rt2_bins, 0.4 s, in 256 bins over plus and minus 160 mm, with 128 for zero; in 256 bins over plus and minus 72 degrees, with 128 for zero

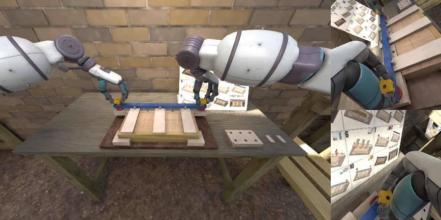R 764 -99 127, 0 1 -100, 49 -87 0, 29, tips 20 32 153, 30 83 154, 5 79 154. L 698 326 127, 0 0 -100, -35 94 0, 28, tips 22 -34 153, 30 -83 155, 6 -82 154. Camera 265 13 418, 79 12 -60, 15 -99 0

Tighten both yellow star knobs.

0 128 128 128 128 128 128 150 129 119 128 128 137 128 129 140 128 128 128 128 128 128 128 149 127 137 128 127 118 128 128 118 128
